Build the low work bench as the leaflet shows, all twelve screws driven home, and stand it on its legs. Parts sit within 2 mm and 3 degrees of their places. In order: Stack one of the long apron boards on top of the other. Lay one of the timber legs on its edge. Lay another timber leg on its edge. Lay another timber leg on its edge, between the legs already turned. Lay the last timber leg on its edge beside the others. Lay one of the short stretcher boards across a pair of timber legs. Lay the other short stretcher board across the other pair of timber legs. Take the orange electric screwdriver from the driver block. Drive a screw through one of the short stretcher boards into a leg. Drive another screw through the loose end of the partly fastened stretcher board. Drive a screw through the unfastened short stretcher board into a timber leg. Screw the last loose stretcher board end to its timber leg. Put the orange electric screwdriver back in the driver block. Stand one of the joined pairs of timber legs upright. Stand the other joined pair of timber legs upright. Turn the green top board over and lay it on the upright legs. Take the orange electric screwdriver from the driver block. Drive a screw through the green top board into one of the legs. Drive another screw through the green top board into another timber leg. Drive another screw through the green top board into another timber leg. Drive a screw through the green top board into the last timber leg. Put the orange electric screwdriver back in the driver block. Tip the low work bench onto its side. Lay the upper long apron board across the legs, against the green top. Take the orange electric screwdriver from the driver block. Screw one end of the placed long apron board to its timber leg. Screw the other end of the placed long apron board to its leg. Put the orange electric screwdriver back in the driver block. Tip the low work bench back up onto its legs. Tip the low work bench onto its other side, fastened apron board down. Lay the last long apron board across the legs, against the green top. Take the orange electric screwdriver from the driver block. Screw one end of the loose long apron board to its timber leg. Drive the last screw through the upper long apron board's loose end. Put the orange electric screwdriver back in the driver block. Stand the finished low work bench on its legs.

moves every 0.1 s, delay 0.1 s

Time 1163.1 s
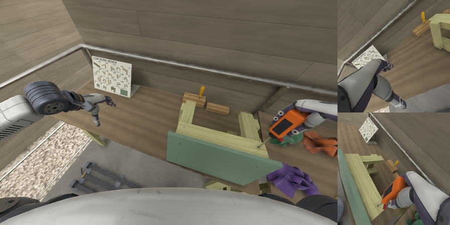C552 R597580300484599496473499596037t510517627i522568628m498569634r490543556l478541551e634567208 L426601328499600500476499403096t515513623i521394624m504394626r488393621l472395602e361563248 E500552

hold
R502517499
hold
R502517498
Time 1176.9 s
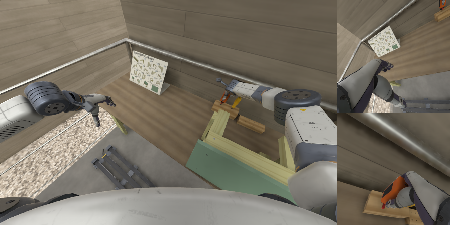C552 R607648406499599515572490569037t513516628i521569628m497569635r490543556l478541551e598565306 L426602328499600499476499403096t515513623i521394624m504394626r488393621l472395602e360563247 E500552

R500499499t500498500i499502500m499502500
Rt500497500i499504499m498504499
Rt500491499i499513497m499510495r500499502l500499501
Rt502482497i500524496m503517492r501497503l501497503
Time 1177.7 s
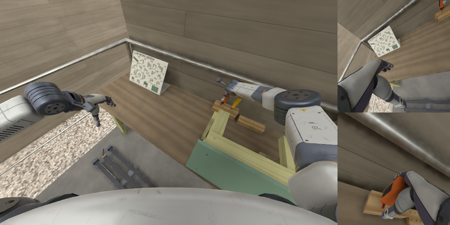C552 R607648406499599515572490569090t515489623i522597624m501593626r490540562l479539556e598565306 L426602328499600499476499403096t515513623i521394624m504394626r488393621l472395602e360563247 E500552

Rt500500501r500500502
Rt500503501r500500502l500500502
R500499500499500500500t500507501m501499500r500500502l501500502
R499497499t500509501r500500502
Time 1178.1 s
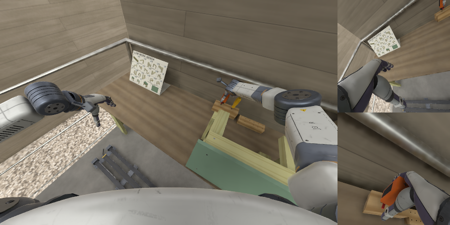C552 R607648406499599515572490569086t515490624i523591625m506592625r490540564l478539558e598565306 L426601328499600499476499403096t515513623i521394624m504394626r488393621l472395602e360563247 E500552

R498492498498499501500t500509500r500500502
R498486497497498502500t500508500
R498479497497498503500t500505500
R498472497497499503500
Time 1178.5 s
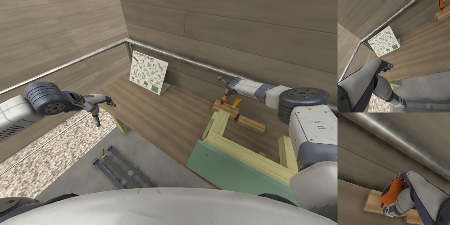C552 R606645405498599513571493570075t515501624i523591625m506591625r490540566l479539559e600563306 L426602328499600499476499403096t515513623i521394624m504394626r488393621l472395602e360563247 E500552

R498463497498499502500e513475496
R498456497
R498449496
R498445495499500500500
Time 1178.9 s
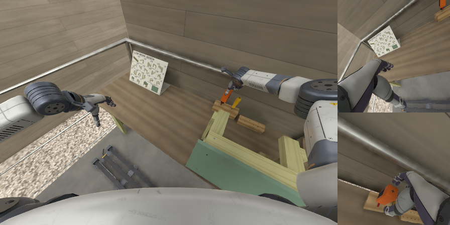C552 R606628403495599510570496571073t515503624i523591625m506591625r490540566l479539559e605554303 L426601328499600499476499403096t515513623i521394624m504394626r488393621l472395602e360563247 E500552

R494444491
R489448485e515470485
R483456477
R478464468499499500500
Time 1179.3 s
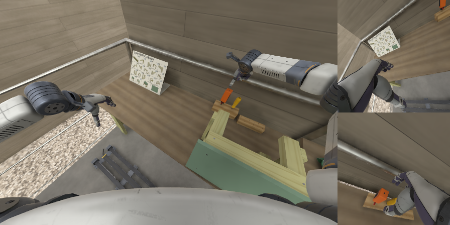C552 R602607399495599510570496571073t515503624i523591625m506591625r490540566l479539559e612543298 L426601328499600499476499403096t515513623i521394624m504394626r488393621l472395602e360563247 E500552

R475472460499496500500
R474479455499491500500
R476487452499486499500e525493467
R478494450498480498500e525496464
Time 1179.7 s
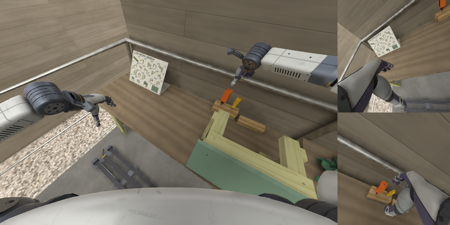C552 R592595383495599509564496577073t515503624i523591625m506591625r490540566l479539559e620536288 L426601328499600499476499403096t515513623i521394624m504394626r488393621l472395602e360563247 E500552

R480499449498476498500e525501461
R480502449497474498500
R481503450497473498500
R480502451498472498500
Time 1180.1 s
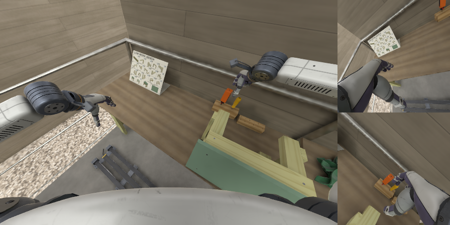C552 R584595362497600505536496593073t515503624i523591625m506591625r490540566l479539559e630536273 L426601328499600499476499403096t515513623i521394624m504394626r488393621l472395602e360563247 E500552

R480502450498472498500
R481502450498473498500
R482500452498475498500
R484498457498477498500
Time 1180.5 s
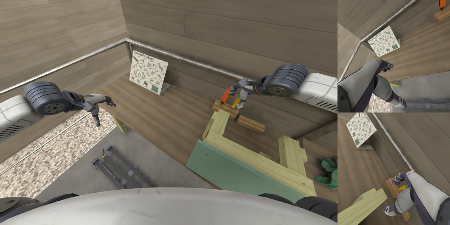C552 R576595341499600502499497600073t515503624i523591625m506591625r490540566l479539559e637541258 L426601328499600499476499403096t515513623i521394624m504394626r488393621l472395602e360563247 E500552

R488498467498482499500
R492499478498487499500
R495500488499493500500
hold
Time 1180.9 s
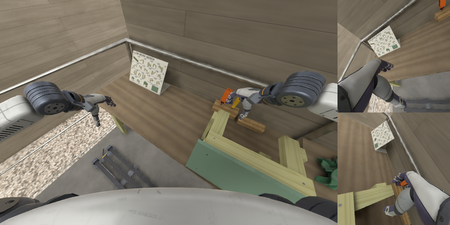C552 R572594330501600501477499597073t515503624i523591625m506591625r490540566l479539559e639545248 L426601328499600499476499403096t515513623i521394624m504394626r488393621l472395602e360563247 E500552

hold
hold
R500500500500499500500
B500500499
B498498493
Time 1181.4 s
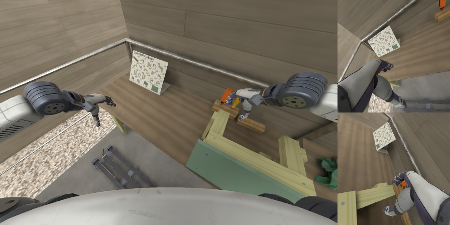C552 R572594328501600501475499597073t515503624i523591625m506591625r490540566l479539559e639545247 L426601328499600499476499403096t515513623i521394624m504394626r488393621l472395602e360563247 E500552

B496494481
B493489467
B490485454
B488482444
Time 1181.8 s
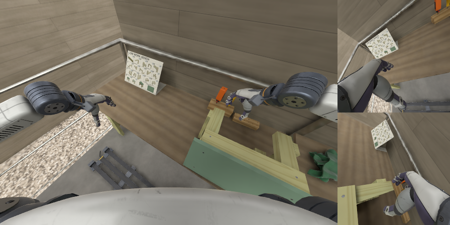C552 R572594328501600501474500597073t515503624i523591625m506591625r490540566l479539559e641545246 L426602328499600499476499403096t515513623i521394624m504394626r488393621l472395602e361563247 E500552

B488479436
B488475429
B488473425
B489472424
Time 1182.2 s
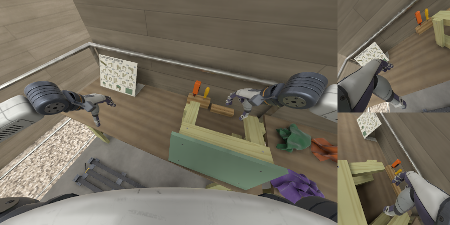C552 R572594328501600501474499597073t515503624i523591625m506591625r490540566l479539559e640545247 L426601328499600499476499403096t515513623i521394624m504394626r488393621l472395602e360563247 E500552

B491473426
B493474431
B495476437
B497480446
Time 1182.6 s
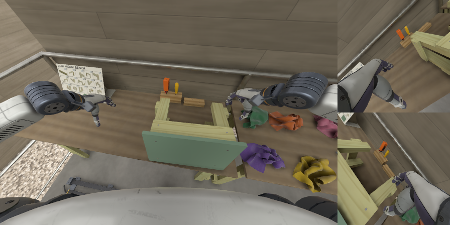C552 R572594328500600501474499597073t515503624i523591625m506591625r490540566l479539559e639545247 L426601328499600499476499403096t515513623i521394624m504394626r488393621l472395602e359563247 E500552

B498485458
B499489471
B500494484
hold
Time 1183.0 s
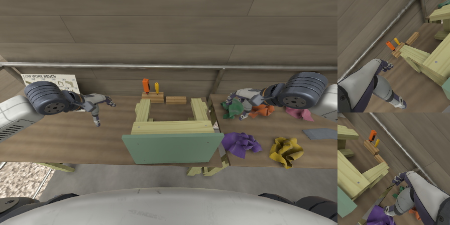C552 R572594328500600501474499597073t515503624i523591625m506591625r490540566l479539559e639545247 L426601328498600499476499403096t515513623i521394624m504394626r488393621l472395602e359563247 E500552

hold
hold
hold
hold
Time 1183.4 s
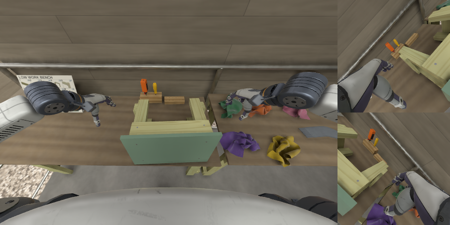C552 R572594328501600501474499597073t515503624i523591625m506591625r490540566l479539559e640545247 L426601328499600499476499403096t515513623i521394624m504394626r488393621l472395602e360563247 E500552

hold
hold
hold
hold
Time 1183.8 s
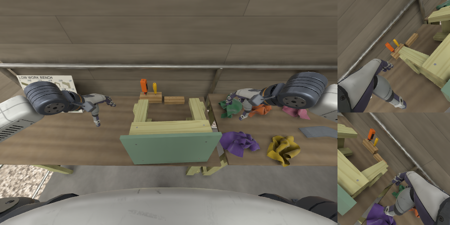C552 R572594328500600501474499597073t515503624i523591625m506591625r490540566l479539559e639545247 L426601328499600499476499403096t515513623i521394624m504394626r488393621l472395602e359563247 E500552

R500502500 L500502500
R501508500e500508500 L500508500e500508500
R501516500e500517500 L500516500e500517500
R500524500e500524500 L500524500e500524500
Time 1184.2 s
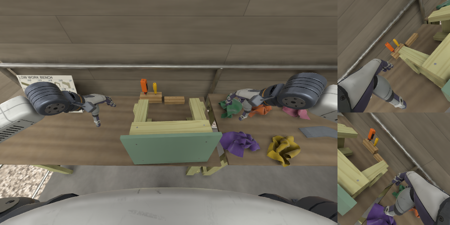C552 R572595328501600501474499597073t515503624i523591625m506591625r490540566l479539559e639545247 L426602328499600500476499403096t515513623i521394624m504394626r488393621l472395602e360563247 E500552

R499528501e500524500 L500528501e500524500
R499529500e500525500 L500529500e500525500
R500527500e500525500 L500527500e500525499
R500523500e500524500 L500523499e500523500
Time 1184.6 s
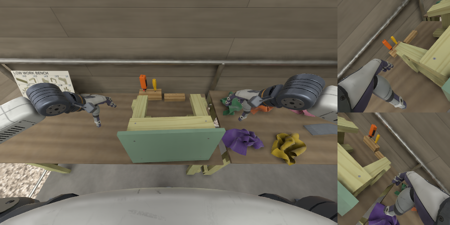C552 R572596328501600501474500597073t515503624i523591625m506591625r490540566l479539559e639545247 L426603328499600499476499403096t515513623i521394624m504394626r488393621l472395602e360563247 E500552

R500522500e500523500 L500522500e500523500
R500519500e500522500 L500519500e500522501
R500514500e500519499 L500514500e500519501
hold
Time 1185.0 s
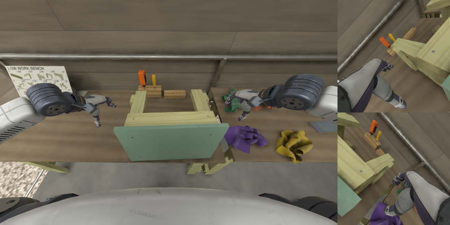C552 R572595328501600501474499597073t515503624i523591625m506591625r490540566l479539559e639545247 L426602328499600499476499403096t515513623i521394624m504394626r488393621l472395602e360563247 E500552

hold
hold
hold
hold
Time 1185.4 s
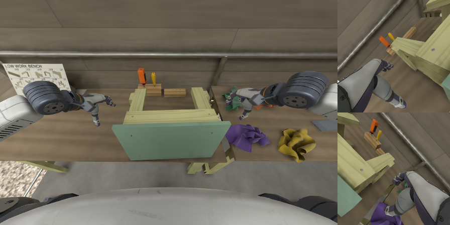C552 R572594328501600501474499597073t515503624i523591625m506591625r490540566l479539559e639545247 L426601328499600499476499403096t515513623i521394624m504394626r488393621l472395602e360562247 E500552

hold
Rt500499500i500501500
Rt500495500i500506500m500504500r500498509l500499504
Rt500490499i499509500m499509500r499503531l501498520
Rt500487499i498509500m498513500r496532552l498518543
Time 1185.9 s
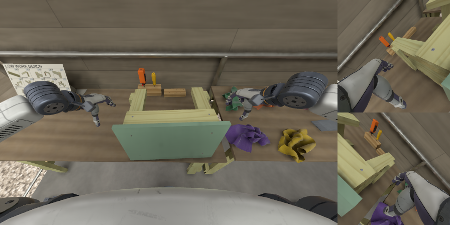C552 R572594328501600501474499597076t515501624i523593625m506592625r490539568l479538560e639545247 L426601328499600499476499403096t515513623i521394624m504394626r488393621l472395602e360562247 E500552

R500500500t500490499i498509499m498511500r498558544l493554541
Rr499561520l491563520
Rr501531503l495544499
Rr500515498l499518494
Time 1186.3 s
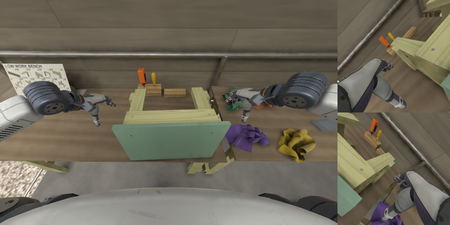C552 R572594328501600501474499597096t515488623i521604625m504606626r488599623l472594607e639545247 L426601328499600499476499403096t515513623i521394624m504394626r488393621l472395602e360562247 E500552

Rl501506497
hold
Re501504501
hold
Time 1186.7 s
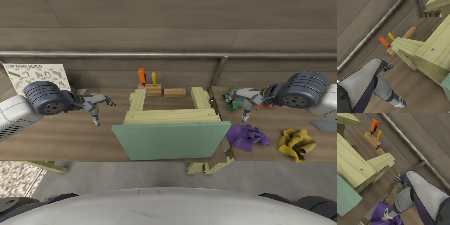C552 R572594328501600501474499597096t515488623i521604625m504606626r487607622l472604603e639545247 L426601328499600499476499403096t515513623i521394624m504394626r488393621l472395602e360562247 E500552

Re500506500 Le501501500
hold
Re500506500 Le501500500
hold
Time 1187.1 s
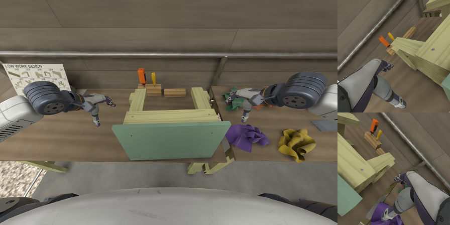C552 R572594328501600501474500597096t515488623i521604625m504606626r487607622l472603603e639547247 L426601328499600499476499403096t515513623i521394624m504394626r488393621l472395602e360563247 E500552

Re500507500 Le500500499
hold
hold
Re500506501 Le500500499
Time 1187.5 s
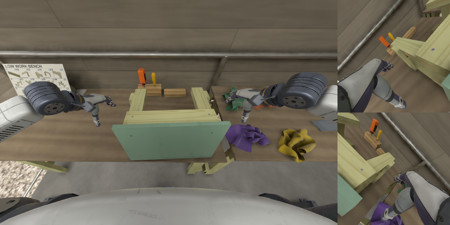C552 R572594328501600501474500597096t515488623i521604625m504606626r487607622l472603603e639549247 L426601328499600499476499403096t515513623i521394624m504394626r488393621l472395602e360563247 E500552

hold
Re500509500 Le500499500
hold
Re499509500
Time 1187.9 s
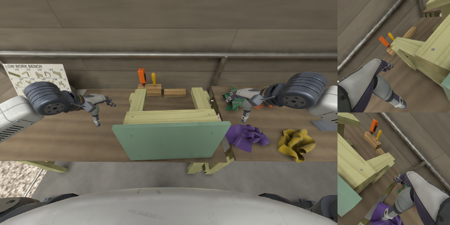C552 R572594328501600501474499597096t515488623i521604625m504606626r487607622l472603603e639551247 L426601328499600499476499403096t515513623i521394624m504394626r488393621l472395602e360563247 E500552

hold
Re499511501 Le500502499
Re499513501 Le500498499
Re498516501
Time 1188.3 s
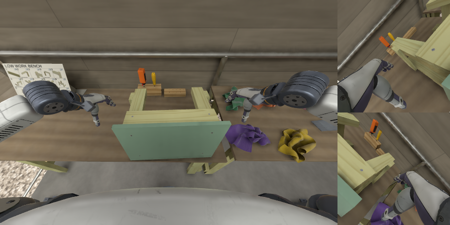C552 R572594328500600501474499597096t515488623i521604625m504606626r487607622l472603603e639554247 L426601328499600499476499403096t515513623i521394624m504394626r488393621l472395602e360563247 E500552

Re498518501
Re497519502
Re495524504
Re493529505
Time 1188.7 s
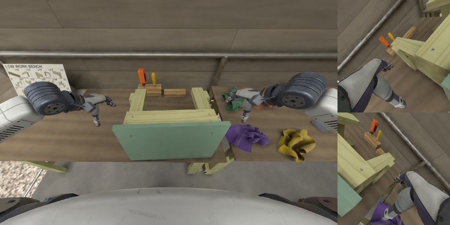C552 R572594328500600501474499597096t515488623i521604625m504606626r487607622l472603603e638561248 L426601328499600499476499403096t515513623i521394624m504394626r488393621l472395602e360563247 E500552

Re490535506
Re487540507
Re483544509
Re479545511
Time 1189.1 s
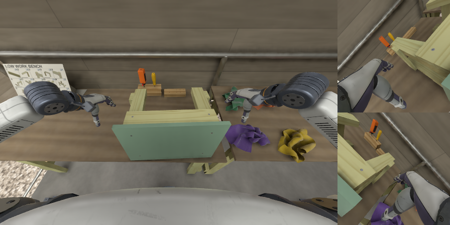C552 R572594328500600501474499597096t515488623i521604625m504606626r487607622l472603603e635575250 L426601328499600499476499403096t515513623i521394624m504394626r488393621l472395602e360563247 E500552

Re475545513
Re472543514
Re478529511
hold
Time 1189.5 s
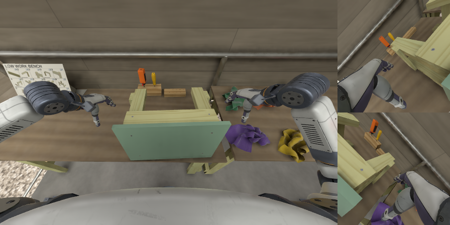C552 R572594328500600501474499597096t515488623i521604625m504606626r487607622l472603603e625593254 L426601328499600499476499403096t515513623i521394624m504394626r488393621l472395602e360563247 E500552

hold
hold
hold
hold
Le502510500
